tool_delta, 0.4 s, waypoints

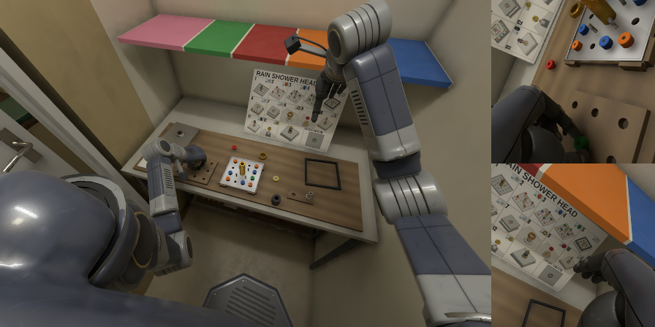R 201 317 445, 0 100 0, 39 0 92, 96, tips 15 -12 123, 21 106 124, 4 106 125, -13 107 122, -28 104 102. L -202 650 479, -13 98 17, -80 0 -60, 5, tips 15 -32 125, 16 -61 126, 6 -44 74, -10 -40 66, -21 -39 60. Camera 689, 0 80 61, 100 0 0

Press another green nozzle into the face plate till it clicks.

R499500500 L501500501500500500495t501489496i502512496m500500497r500500497l501500497
